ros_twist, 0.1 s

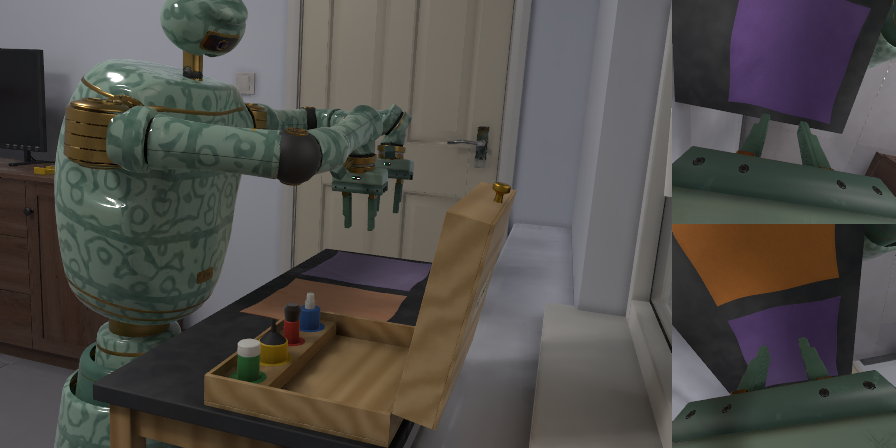R 415 209 131, 1 13 -99, -100 1 0, 41. L 414 424 134, 1 -14 -99, -100 1 -1, 39. Base. Camera 822 -1076 394, -33 92 -19, 94 35 5

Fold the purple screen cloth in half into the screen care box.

right_twist: {linear: {x: -0.007, y: -0.002, z: -0.089}, angular: {x: 0.06, y: 0.01, z: 0.00}}
right_gripper: {position: 0.041}
left_twist: {linear: {x: 0.000, y: -0.004, z: -0.089}, angular: {x: 0.12, y: 0.01, z: 0.00}}
left_gripper: {position: 0.039}
cmd_vel: {linear: {x: 0.000, y: 0.000}, angular: {z: 0.00}}
